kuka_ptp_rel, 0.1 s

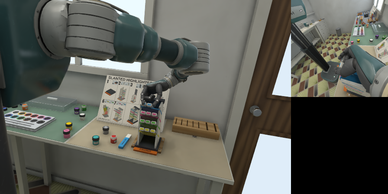R joints 79 41 -101 55 143 -104 -62, 466 -216 255, -76 1 -65, 0 100 1, 20, tips 15 22 124, 16 71 126, 7 44 74, -10 40 66, -22 39 59. Torso joints 837. Base. Camera -306 -369 542, 93 20 -32, 24 -97 8

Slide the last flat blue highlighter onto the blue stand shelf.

PTP_REL {A1 1.71, A2 3.27, A3 -1.07, A4 5.96, A5 0.57, A6 2.83, A7 2.88}
GRIP(15.7)
SET_thumb({thumb_x 0.1, thumb_y 3.4, thumb_z -0.5})
SET_index({index_x 0.1, index_y -4.5, index_z -1.0})
